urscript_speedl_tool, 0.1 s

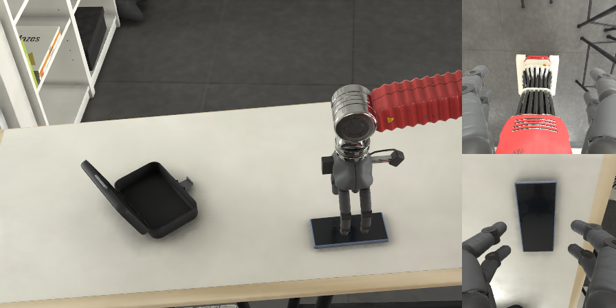R 132 1102 946, 0 100 0, 5 0 -100, 83, tips 18 -49 147, 18 49 147, -18 49 147, -18 -49 147. L -87 987 462, 0 100 0, 12 0 99, 126, tips 18 74 147, 18 -74 147, -18 -74 147, -18 74 147. Camera 1179, -6 71 71, 100 8 0

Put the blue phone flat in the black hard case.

speedl(in_tool([-0.007, -0.001, 0.077, 0.00, 0.00, 0.00]), a=5) # right
rq_move(87) # right
set_thumb([0.000, 0.000, 0.000]) # right
set_index([0.000, 0.000, 0.000]) # right
set_middle([0.000, 0.000, 0.000]) # right
set_ring([0.000, 0.000, 0.000]) # right
speedl(in_tool([0.000, 0.000, 0.000, 0.00, 0.00, 0.00]), a=5) # left
rq_move(0) # left
set_thumb([0.000, 0.000, 0.000]) # left
set_index([0.000, 0.000, 0.000]) # left
set_middle([0.000, 0.000, 0.000]) # left
set_ring([0.000, 0.000, 0.000]) # left
